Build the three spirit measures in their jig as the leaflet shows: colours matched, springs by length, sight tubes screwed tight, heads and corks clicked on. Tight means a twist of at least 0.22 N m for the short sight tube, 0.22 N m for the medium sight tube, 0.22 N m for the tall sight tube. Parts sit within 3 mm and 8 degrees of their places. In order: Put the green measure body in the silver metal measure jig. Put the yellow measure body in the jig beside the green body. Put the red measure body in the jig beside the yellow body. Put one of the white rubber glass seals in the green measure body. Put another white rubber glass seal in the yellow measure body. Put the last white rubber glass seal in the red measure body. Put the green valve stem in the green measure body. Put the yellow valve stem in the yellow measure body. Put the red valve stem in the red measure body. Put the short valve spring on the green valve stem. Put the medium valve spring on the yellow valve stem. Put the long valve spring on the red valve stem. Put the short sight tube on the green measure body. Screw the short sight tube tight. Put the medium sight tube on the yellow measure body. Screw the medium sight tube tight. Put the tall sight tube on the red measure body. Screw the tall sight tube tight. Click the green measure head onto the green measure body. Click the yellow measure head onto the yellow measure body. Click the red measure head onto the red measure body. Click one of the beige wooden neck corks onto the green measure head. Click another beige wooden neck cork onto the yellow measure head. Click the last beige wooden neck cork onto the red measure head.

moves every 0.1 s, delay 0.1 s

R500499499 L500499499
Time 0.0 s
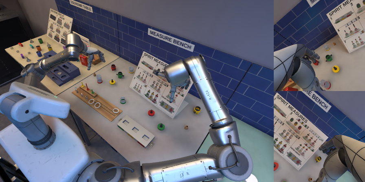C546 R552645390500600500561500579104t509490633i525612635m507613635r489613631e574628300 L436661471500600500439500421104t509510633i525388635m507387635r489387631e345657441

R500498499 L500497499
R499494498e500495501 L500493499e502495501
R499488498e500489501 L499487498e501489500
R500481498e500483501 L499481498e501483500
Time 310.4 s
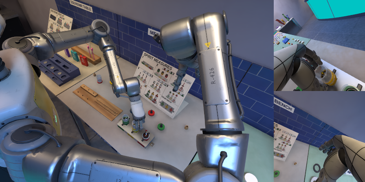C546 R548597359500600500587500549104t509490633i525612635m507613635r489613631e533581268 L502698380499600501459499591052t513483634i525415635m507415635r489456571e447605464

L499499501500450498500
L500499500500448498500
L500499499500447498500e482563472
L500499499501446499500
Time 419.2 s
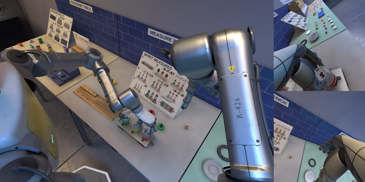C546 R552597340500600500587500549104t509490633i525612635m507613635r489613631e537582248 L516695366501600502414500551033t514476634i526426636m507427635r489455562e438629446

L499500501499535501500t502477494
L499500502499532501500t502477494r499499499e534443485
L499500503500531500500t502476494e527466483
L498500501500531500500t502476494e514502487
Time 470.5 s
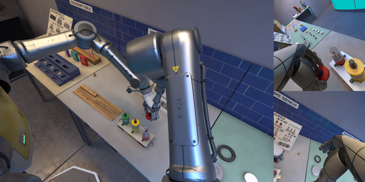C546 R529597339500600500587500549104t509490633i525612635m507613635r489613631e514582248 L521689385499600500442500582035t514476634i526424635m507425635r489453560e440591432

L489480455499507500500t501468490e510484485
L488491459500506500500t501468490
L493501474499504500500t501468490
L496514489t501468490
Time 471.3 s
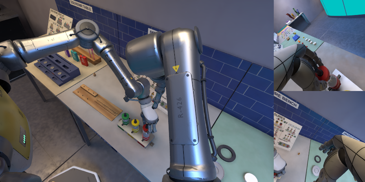C546 R529597340500600500587500549104t509490633i525612635m507613635r489613631e514582248 L517687366499600498451501587035t514476634i526424635m507425635r489453560e445585425

Lt501468490
L498499499502500497500t501468490
L497500499504500494500t501468490
L496501497506500492500t501468490
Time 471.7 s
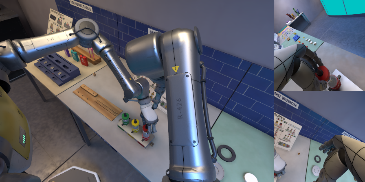C546 R529597339500600500587500549104t509490633i525612635m507613635r489613631e514582248 L517687366501600500451501587035t514476634i526424635m507425635r489453560e445584424

L495501498505500491500t501468490
L496501499504500494500t500468490
L497503501t500468490
L496503500t500468490
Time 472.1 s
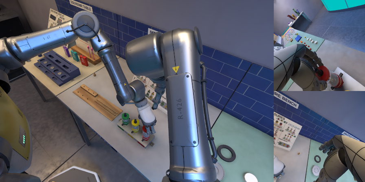C546 R529597339500600500587500549104t509490633i525612635m507613635r489613631e514582248 L516688366511599506451500587035t514476634i526424635m507425635r489453560e450571413

L495502500t500468490
L496502497498501503500t500468490
L499502498496501506500t500468490
L502500503496500507500t500468490
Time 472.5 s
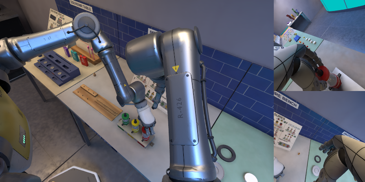C546 R529597339500600500587500549104t509490633i525612635m507613635r489613631e514582248 L516690365508600505451500587035t514476634i526424635m507425635r489453560e450573413

L503499506495499507500t500468490
L501499503496499506500t500468490
Lt500468490
L498498499t500468490
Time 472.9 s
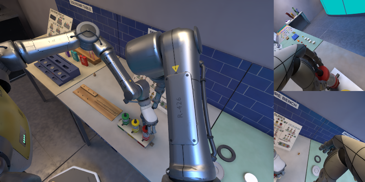C546 R529597340500600500587500549104t509490633i525612635m507613635r489613631e514582248 L517690366498600499451500587035t514476634i526424635m507425635r489453560e445588425

Lt500468490
Lt500468490
Lt500468490
L498501500t499468490
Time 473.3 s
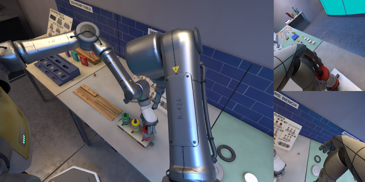C546 R529597339500600500587500549104t509490633i525612635m507613635r489613631e514582248 L517690366498600499451500587035t514476634i526424635m507425635r489453560e445588425

L498504500t499468490
L498505500t499468490
L498503500t499468490
Lt499468490
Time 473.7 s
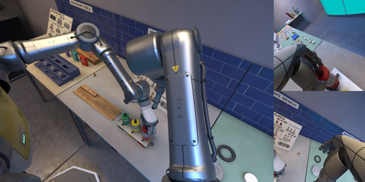C546 R529597339500600500587500549104t509490633i525612635m507613635r489613631e514582248 L517691366499600499451500587035t514476634i526424635m507425635r489453560e445589425

Lt499468490
Lt499468490
L497501500t499468490
L497498500t499468490
L497496500t499468490
L498495500t499468490
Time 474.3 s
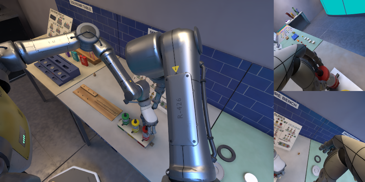C546 R529597340500600500587500549104t509490633i525612635m507613635r489613631e514582248 L517691366498600499451500587035t514476634i526424635m507425635r489453560e445589425

L498495500t499468490
Lt499468490
Lt498468490
Lt498468490
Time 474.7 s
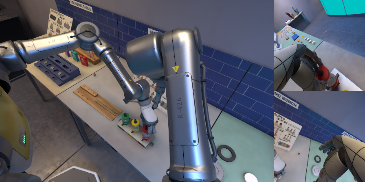C546 R529597339500600500587500549104t509490633i525612635m507613635r489613631e514582248 L517689366498600499451500587035t514476634i526424635m507425635r489453560e445588425

Lt498468490
L498500499t498468490
L498502499t498468490
L498502500t498468490
Lt498468490
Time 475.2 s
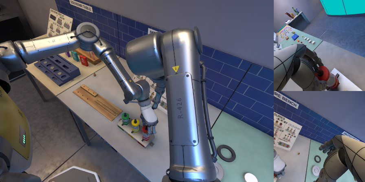C546 R529597339500600500587500549104t509490633i525612635m507613635r489613631e514582248 L517690366498600499451500587035t514476634i526424635m507425635r489453560e445589425

Lt498468490
L498499500t498468490
Lt498468490
Lt498468490
Lt498475493i498514496m500511496
Lt499492498i499505499m500504499
Lt500501500i500499500m500499500
hold
Li500499500m500499500
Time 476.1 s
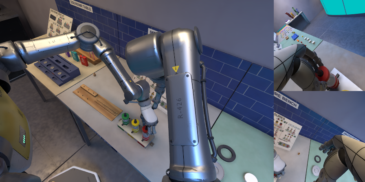C546 R529597339500600500587500549104t509490633i525612635m507613635r489613631e514582248 L517691366498600499451500587039t514479634i526423635m507424635r489453560e445589425

Lt500499500i500499500m500499500
Lt500502500i500497500m500497500
Lt499505500i500494500m500492500r500501503
Lt499508500i500491500m500490500r500503506
Li500492500m500491500r500503507
Lr500502507
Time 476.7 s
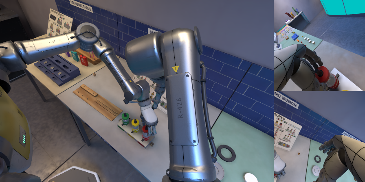C546 R529597339500600500587500549104t509490633i525612635m507613635r489613631e514582248 L517691366498600499451500587052t513484634i526416636m507416635r489455563e445589425

Lt500501500
L498497500r500500503
L498488500
L498476500
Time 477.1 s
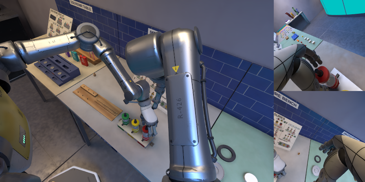C546 R529597339500600500587500549104t509490633i525612635m507613635r489613631e514582248 L517690366498600499451500587060t512487634i526411636m507411635r489457570e445589425

L498464500
L498456502
L496450510500497500500e488470511
L493451521500494500500e483467515
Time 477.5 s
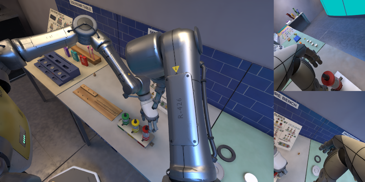C546 R529597339500600500587500549104t509490633i525612635m507613635r489613631e514582248 L517678366499600499451500587060t512487634i526411636m507411635r489456571e443580427

L490462535500490500500e477468519
L487476547500487500500e475475521
L485488555500484500500e474480521
L484496557500483501500e476484518
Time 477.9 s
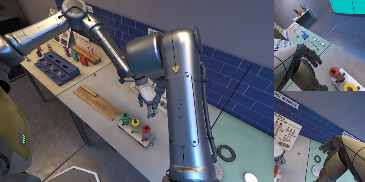C546 R529597339500600500587500549104t509490633i525612635m507613635r489613631e514582248 L514662379499600499440500580060t512487634i526411636m507411635r489456571e433565435

L484499557500483501500e478486515
L484499556500484500500e479487513
L484499556501484500500e480489512
L484499556501483500500e481491511
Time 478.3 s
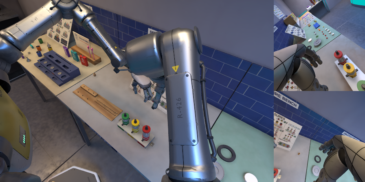C546 R529597340500600500587500549104t509490633i525612635m507613635r489613631e514582248 L508661403499600499422500563060t512487634i526411636m507411635r489456571e423557441

L484500557501483500500e483492509
L485499557501483500500e485494508
L485499556501483500500e486496508
L485499556501483500500e486498508
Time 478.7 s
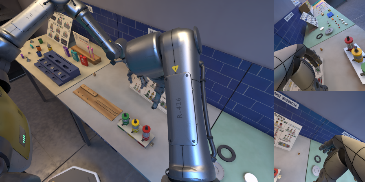C546 R529597340500600500587500549104t509490633i525612635m507613635r489613631e514582248 L502661426499600499409500542060t512487634i526411636m507411635r489456571e415552445

L484500556501484500500e488501508
L485500556501484500500e489503508
L485499556501483500500e490504508
L485499556501483500500e491506508
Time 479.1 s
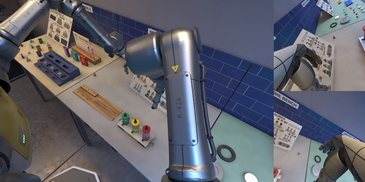C546 R529597340500600500587500549104t509490633i525612635m507613635r489613631e514582248 L497661450500600499402500520060t512487634i526411636m507411635r489456571e409550449

L484499556500483500500e492508508
L484499555501483500500e493510508
L485499555501483500500e495512508
L485499555501484500500e496513507
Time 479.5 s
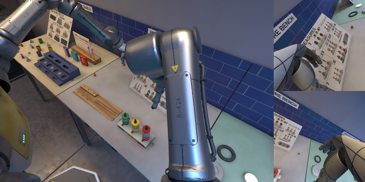C546 R529597340500600500587500549104t509490633i525612635m507613635r489613631e514582248 L491661474500600499400500495060t512487634i526411636m507411635r489456571e403552452

L486498556501484500500e498516508
L485499556501483500500
L482499553501482500500
L478499549501482500500
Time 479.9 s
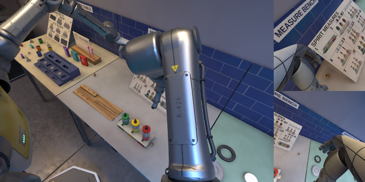C546 R529597340500600500587500549104t509490633i525612635m507613635r489613631e514582248 L486661497500600499404500472060t512487634i526411636m507411635r489456571e400558456

L478498536502485500500
L479498523502488500500e502500499
L481498514501489500500e491502504
L480499512501490500500e480507510
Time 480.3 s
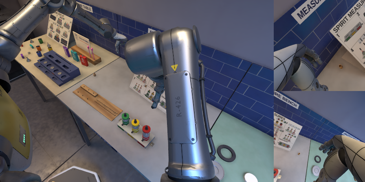C546 R529597340500600500587500549104t509490633i525612635m507613635r489613631e514582248 L477661514500600499412500452060t512487634i526411636m507411635r489456571e399559457

L477500509501490500500e471509513
L473500505500489500500e464510514
L471500502500488499500e459513514
L465500500500487499500e454515513
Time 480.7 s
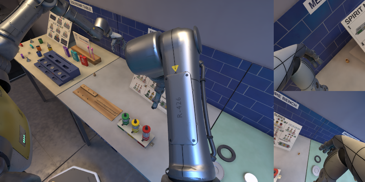C546 R529597340500600500587500549104t509490633i525612635m507613635r489613631e514582248 L468661518499600500421499439060t512487634i526411636m507411635r489456571e387560461

L455500496500485499500e444517511
L446499493500482499500e438517507
L441498491500481500500e440515502
L441499491500481500500e448508497
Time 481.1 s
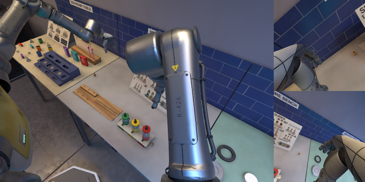C546 R529597340500600500587500549104t509490633i525612635m507613635r489613631e514582248 L451661518500600500436501423060t512487634i526411636m507411635r489456571e363566466

L443501491500481500500
L446507491499482501500
L452515491499484501500
L461525493499487501500
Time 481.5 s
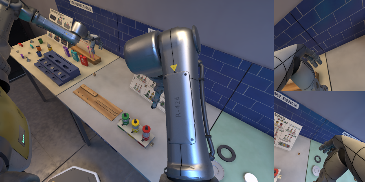C546 R528597340500600500587500549104t509490633i525612635m507613635r489613631e514582248 L427662516501600501459501409060t512487634i526411636m507411635r489456571e342568464

L473534495499491501500
L485539496499495501500
L494539497
L497538498500499500500e519516508
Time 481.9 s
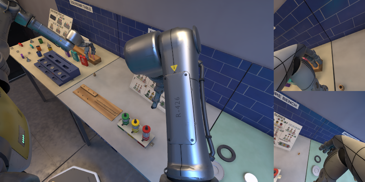C546 R528597340500600500587500549104t509490633i525612635m507613635r489613631e514582248 L415675514500600500473500404060t512487634i526411636m507411635r489456571e339572464

L499537498e521518508
L499536498e519520507
L499536498e517523506
L499534498e515524505
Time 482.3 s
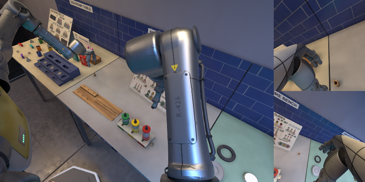C546 R529597340500600500587500549104t509490633i525612635m507613635r489613631e514582248 L415691514499600500473500404060t512487634i526411636m507411635r489456571e346579467

L500530498e514522504
L500521499
L499510499
hold
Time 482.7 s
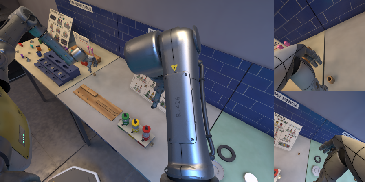C546 R528597340500600500587500549104t509490633i525612635m507613635r489613631e514582248 L415704514499600500473500404060t512487634i526411636m507411635r489456571e351588468

L499498498
hold
hold
hold
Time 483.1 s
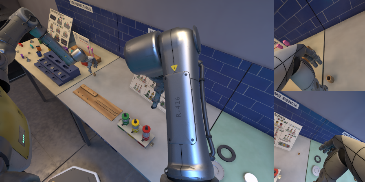C546 R528597340500600500587500549104t509490633i525612635m507613635r489613631e514582248 L414704514500600500473500404060t512487634i526411636m507411635r489456571e351588468

L502499498
L502498498
hold
hold
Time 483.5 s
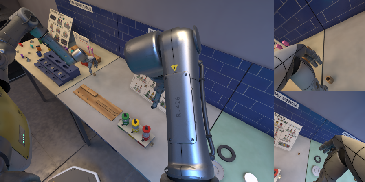C546 R528597340500600500587500549104t509490633i525612635m507613635r489613631e514582248 L415704514500600500473500404060t512487634i526411636m507411635r489456571e351588469

hold
L500507498t500497500i500503500m500503500
L500516498t501494500i500506500m500506500
L500522498t501491500i500509500m500509500
L500521499t501496500i500505500m500505500
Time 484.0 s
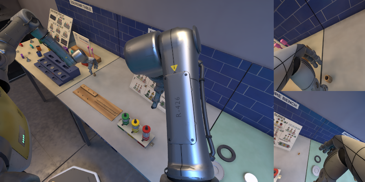C546 R528597340500600500587500549104t509490633i525612635m507613635r489613631e514582248 L415708513500600500473500404054t513485634i526414636m507414635r489456571e352591469

L500519498t501496500i500505500m500505500
L499514499t501497500
L499508498t499500500i500501500m500501500
Lt500494499i499504499m500504499r500500499
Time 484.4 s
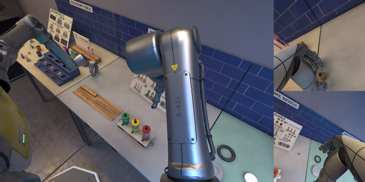C546 R528597340500600500587500549104t509490633i525612635m507613635r489613631e514582248 L415716513500600500473500404041t514478634i526422636m507421635r489456571e355597469

Lt500499500i500501500m500501500r500500501
Lt500498500i500501500m500501500r500500501
L499499499m500501500
Lt501496500i500504500m500505500
Li500505500
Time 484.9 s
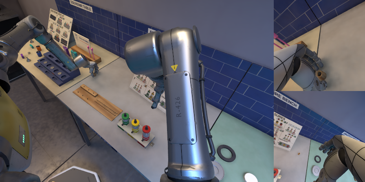C546 R528597340500600500587500549104t509490633i525612635m507613635r489613631e514582248 L415717513500600500473500404036t514476634i526423635m507423635r489456572e355598469

Lt501496500i500505500m500505500
Lt501496500i500505500m500505500
Li500505500m500505500
Lt501497500i500505500m500505500
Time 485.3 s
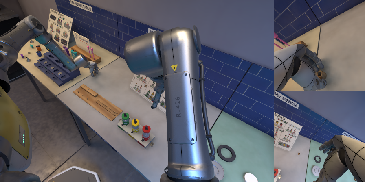C546 R528597340500600500587500549104t509490633i525612635m507613635r489613631e514582248 L415717514500600500473500404025t515471634i526430635m507430635r489456572e355598469

Lt501497500i500505500m500505500
Lt501497500i500505500m500505500
Lt501496500i500505500m500505500
Lt500501500i500502500m500501500
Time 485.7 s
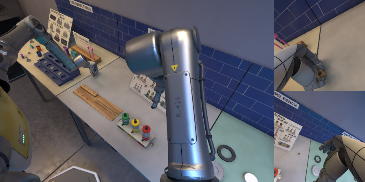C546 R528597340500600500587500549104t509490633i525612635m507613635r489613631e514582248 L415717514500600500473500404016t516468634i526436636m507436636r489456572e355598469

Lt501492498i499503498m500503498r500500499
Lt502483495i498507497m500506496r500500497
Lt502478492i498509496m500509495
L500497498t502480493r500500497e506499501
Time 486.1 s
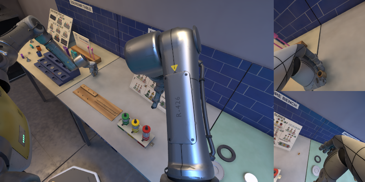C546 R528597340500600500587500549104t509490633i525612635m507613635r489613631e514582248 L415717514500600500473500404013t516467634i526437635m507437635r489456570e355598469

L500491498t502480494i498510497m499510496r500500497e504494501
L500484499t501481494r500500497e498490500
L499480499t501481494r500500497e497486500
L499482499t501481494i498511496r500499497
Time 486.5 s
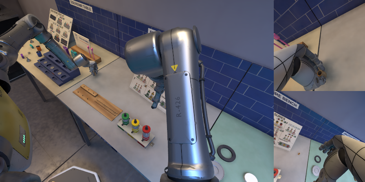C546 R529597340500600500587500549104t509490633i525612635m507613635r489613631e514582248 L416714513500600500473500404012t516465634i526437635m507437635r489456566e354596469

L499488499t501481494r500499497
Lt501481494r500499497
Lt501480493
Lt501480493i498510496r500499498
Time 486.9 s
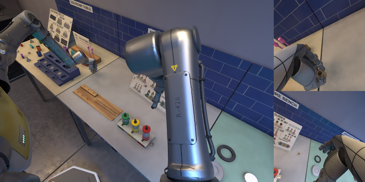C546 R528597340500600500587500549104t509490633i525612635m507613635r489613631e514582248 L415709514500600500473500404012t516466634i526437635m506438635r489455562e353592469

L501497498t501480493
L503488495500502500500t501480493r500498499
L508478491500504500500t501481493
L520474481500509500500t501481493
